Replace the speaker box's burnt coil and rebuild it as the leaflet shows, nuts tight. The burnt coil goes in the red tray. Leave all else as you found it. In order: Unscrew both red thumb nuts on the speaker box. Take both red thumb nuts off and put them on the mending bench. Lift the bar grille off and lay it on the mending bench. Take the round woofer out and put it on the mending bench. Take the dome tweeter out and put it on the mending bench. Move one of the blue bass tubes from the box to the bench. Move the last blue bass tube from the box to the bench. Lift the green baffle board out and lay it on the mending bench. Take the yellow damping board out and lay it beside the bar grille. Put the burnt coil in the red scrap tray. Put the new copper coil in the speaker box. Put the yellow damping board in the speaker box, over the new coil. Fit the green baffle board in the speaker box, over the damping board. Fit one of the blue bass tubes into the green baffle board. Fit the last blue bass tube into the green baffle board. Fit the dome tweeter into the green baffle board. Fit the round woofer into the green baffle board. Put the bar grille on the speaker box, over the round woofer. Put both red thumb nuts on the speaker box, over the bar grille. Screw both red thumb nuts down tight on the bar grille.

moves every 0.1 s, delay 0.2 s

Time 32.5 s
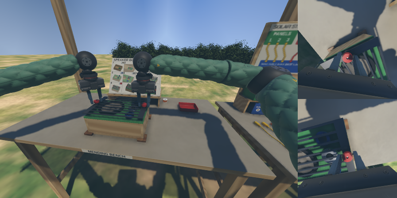C525 R494564367500600500594500466036e617521342 L427564377500600500587500549036e327538306

R501499499500551500500e498486496 L501498499500551500500e502505505
R501498499501551500500 L501499499500551501500
R501498499501551500500 L501498499500551501500
R501499498500551501500e496484495 L501499499500550500500e502505504
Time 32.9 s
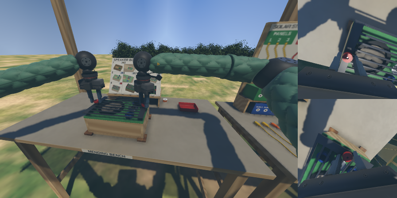C525 R494564367500600500543500410036e617513339 L427564377500600500597500474036e327540307

R501499499500552501500 L501499499500552500500
R501498499500551500500 L501497499500551500500
R501498499500551500500e494483494 L501498499500551500500e502506505
R500498499501550500500 L501499499500551500500
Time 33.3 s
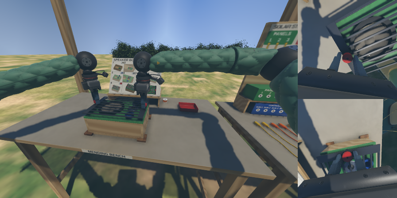C525 R494565367500600500477500403036e617507336 L427564377500600500559500419036e327541307

R501498498501551500500 L501498498500551500500
R501498498500552500500e493481493 L501498499500552500500e502505504
R501499499500552500500 L501499499501552500500
R501498499500552500500e490479492 L501498499501552500500
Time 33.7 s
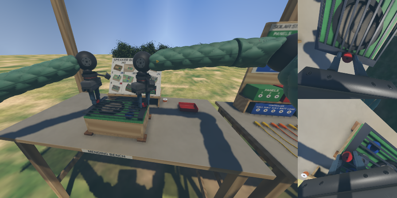C525 R494564366500600500411500454036e615495331 L427564377500600500478500403036e328544308

R501498499500550501500 L501499499500550501500
R501498499501550501500 L501498499500550501500e503503505
R501499499500543500500 L501498499500543500500
R501498498500533500500 L501498498500533500500
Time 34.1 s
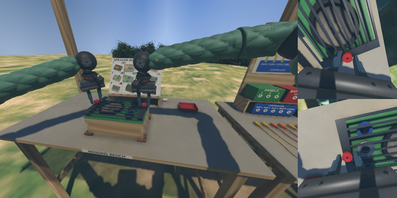C525 R495564367500600500404500529036e612486326 L427564377500600500416500446036e328545309

R501498499500519500500e491492498 L501499499500519500500
hold
hold
R501499499500499500479 L501498499500500500479
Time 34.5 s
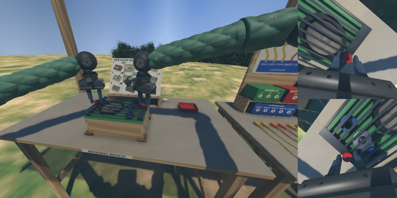C525 R495564367500600500424500565036e610480323 L427564377500600500401500484036e328546309

hold
hold
hold
hold
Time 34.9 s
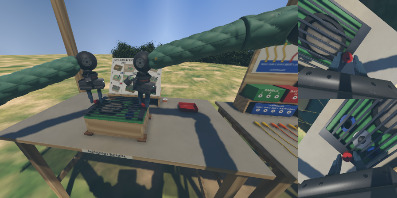C525 R494564367500600500423500564028e610481323 L427564377500600500401500484028e328546309

hold
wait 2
R501499499500486500500 L501498498500486500500
R501499499500471500500 L501498498500471500500
R501499499500458500500 L501498498500459500500e501498501
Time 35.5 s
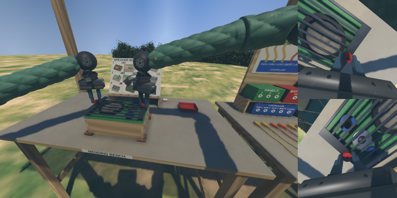C525 R495564367500600500418500558027e611482324 L427564377500600500403500476027e328546309

R501499499500449500500 L501498498500449500500
R501498499500445501500e505530517 L501498498500446500500e501495500
R501498499500444500500 L501498499500445500500
R501498499500443500500 L501498499500445500500
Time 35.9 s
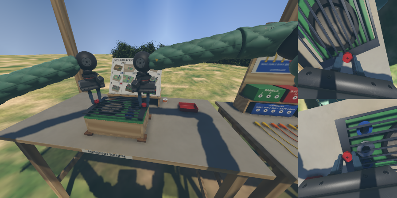C525 R495564366500600500400500491027e614492329 L427564377500600500441500419027e328544308

R500498499500443501500e503529516 L501498499500444500500e501496501
R500498499500445501500 L501497499500445500500
R501498499500445500500 L501497499500445500500
R501498499500444500500e500527513 L501497499500445500500e502496502
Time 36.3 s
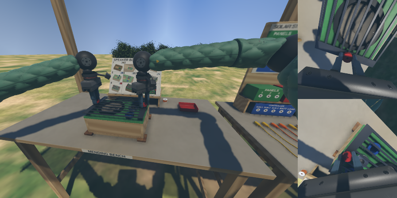C525 R494564367500600500440501420027e616502334 L427564377500600500519500402027e327542307

R501498499500445500500 L501497499500446500500
R501498499500444500500e498525512 L501497499500446500500
R501497499499445500500 L501497499500446500500
R501497499499444500500e497523510 L501497499500444500500e502494502
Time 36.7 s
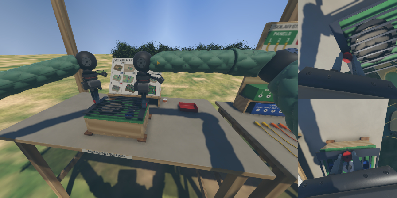C525 R495564366500600501519501402027e618512338 L427564377500600500585500447027e327540307

R501497499500444500500 L501497499500445500500
R501497499500444500500 L501497499501445500500
R501497499500444499500e495521509 L501497499500445500500e502495502
R501497499500444500500 L501496499500445500500
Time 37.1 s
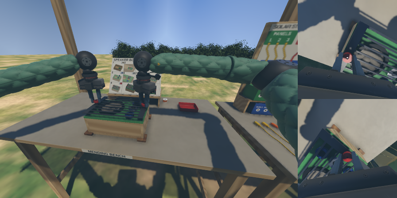C525 R495564366500600500586500448027e618521342 L427564377500600500597500526027e327538306

R500498498500445500500e495520508 L501497499501446500500
R501500499500444500500 L501499499501445500500
R501499499500446499500e494518507 L501498499500447500500e501497502
R501499499500453499500 L501498499500454500500
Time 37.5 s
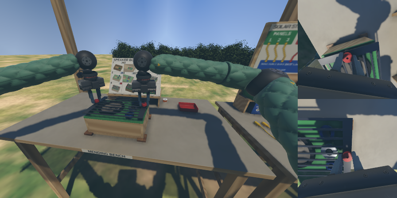C525 R494563367500600500596500529027e617529344 L427563377500600500547500588027e327536305

R500498499500465500500 L501498498500465500500
R501499499500480500500 L501498498500480500500
hold
hold
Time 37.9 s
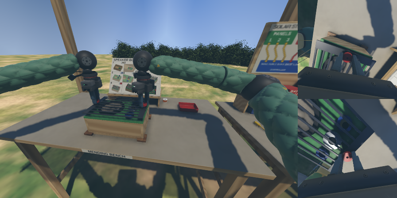C525 R494564367500600500568500574027e616533346 L427563377500600500496500600027e327535305

hold
R501486498 L500487499e503495503
R502475498500502500500 L497476498500501500500e503493502
R507475495500509500500e503480493 L483478495501506500500e495498492
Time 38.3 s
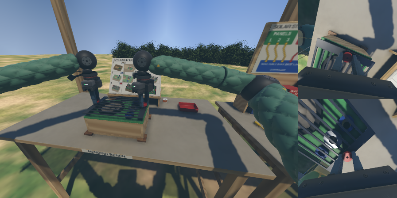C525 R495562366500600500567500574027e616532345 L427562377500600500495500600027e327534305

R512483492500516500500e512470486 L468491492501512500500
R514491492500518500500e515477486 L461508490500514500500
R515498493500519500500e514491490 L460523491500515501500
R516504494500519500500 L461533493500515501500
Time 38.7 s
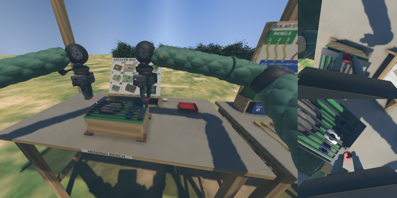C525 R498554364500600500580499560027e620521341 L415558375500600501510499600027e322537296

R516506494500519500500 L463536492499514500500
R515507493500519501500 L464537492500513500500
R515508492500519501500 L467537492500512501500
R515510492500519500500 L472539492500510501500
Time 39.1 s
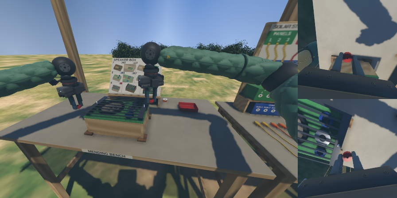C525 R505557362500600500594500534027e627520336 L398574372500600500530500595027e314547282

R515510493500518500500e511502494 L478537494500508500500
R515511493500518500500e512501493 L485534497500506500500
R515511493500519500500e512502493 L491528498501503500500
R515512492500519500500e511504494 L497520498
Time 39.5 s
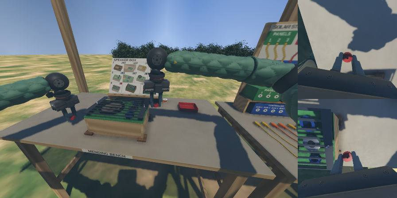C525 R511562359500600500600500507027e634521333 L388591370500600500542500591027e310553272

R515512492500519500500e511504494 L499514498500501500500
R515512492500519500500e512504493 L501506499
R515512493500519500500
R515512493500519500500
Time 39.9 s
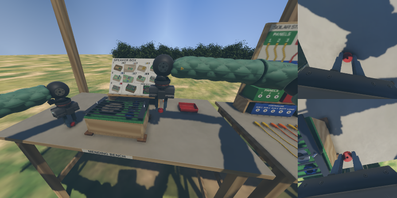C525 R517568356500600500598500478027e640521329 L387598370500600500544500590027e309555271

R515512493500518500500 L501499499
R515512492500518500500
R515512492500519500500
R515512493500519500500e511504492
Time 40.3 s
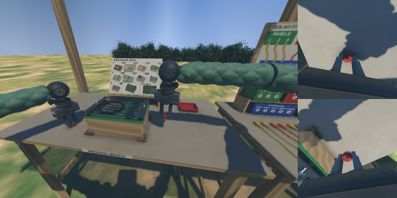C525 R523574354500600500588500452027e645523324 L387598370500600500544500590027e309555271

R515513493500519500500e512511494
R515513492500519500500e512515495
R515514492500519500500e512513494
R514514493500519500500e511509493
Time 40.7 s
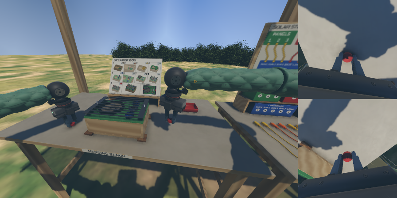C525 R529580351500600500570500429027e651527321 L387598370500600500544500590027e309555271

R515516493500519500500e511508492
R514516493500518500500e511508492
R515518493500519500500e511510492
R514520492500518500500e510511493
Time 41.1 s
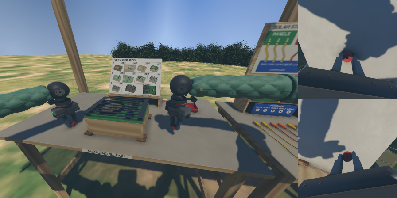C525 R535587348500600500548500412027e657529316 L386598370500600500544500590027e309555271

R512521494501515500500e510511494
R507519496501509500500
R503514498
R501507499
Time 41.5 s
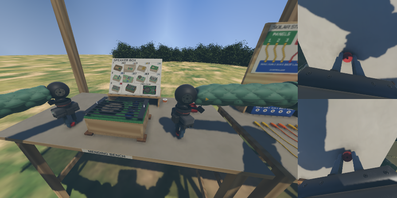C525 R539596346500600501527500404027e661534313 L386598370500600500544500590027e309555271

hold
hold
R501500499500500500519 L501499499500500500519
hold
hold
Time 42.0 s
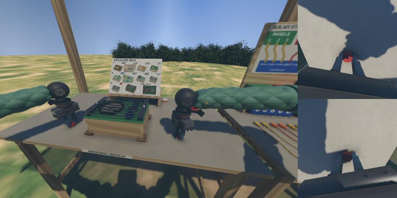C525 R539598346500600501527500404027e661535313 L386598370500600500544500590027e309555271

R501499499
L501498499
hold
R501491499
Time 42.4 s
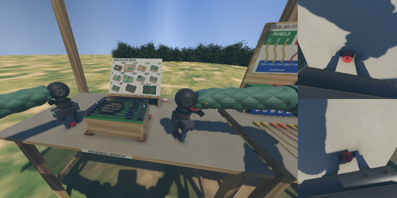C525 R540599346501600500527500404046e661535313 L387598370500600500544500590046e309555271

R501478499
R497465500500501501500e495484500
R490458502500502501500e488478505
R481456506500503500517e480476513
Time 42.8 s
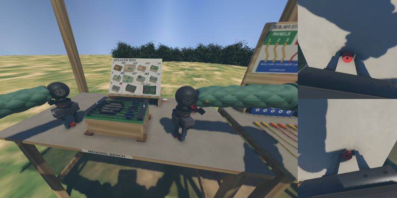C525 R539593346500600500527500404046e660531312 L386598370500600500544500590046e309555271

R471460509500504500500e471477521
R465467511500506500500e464480526
R461471512500507500500e461479527
R459475512500506500500e458480527
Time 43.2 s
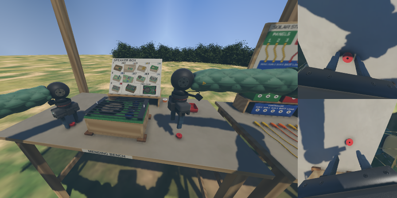C525 R530575349500600500522500402063e650520319 L386598370500600500544500590046e309555271

R459477512500506500500e458482525
R458479512500507500500e456484524
R457480513501507501500e456486522
R457480513501507501500e456487520
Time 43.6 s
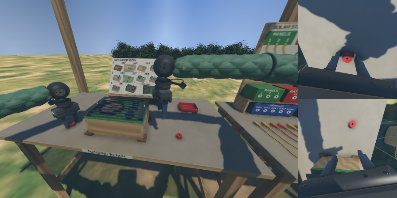C525 R512565355501600500512500401063e632511329 L387598370500600500544500590046e310555271

R457479513500507500500e454487519
R457479513500506500500e453487517
R456479513501506501500e453487515
R457480513501507501500
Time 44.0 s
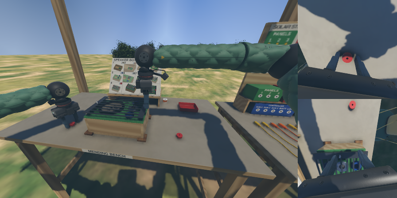C525 R493556361501600499501499400063e614503336 L387598370500600500544500590046e310555271

R458481513501507500500
R459484513500507500500
R463487511500506501500
R471493509501505501500
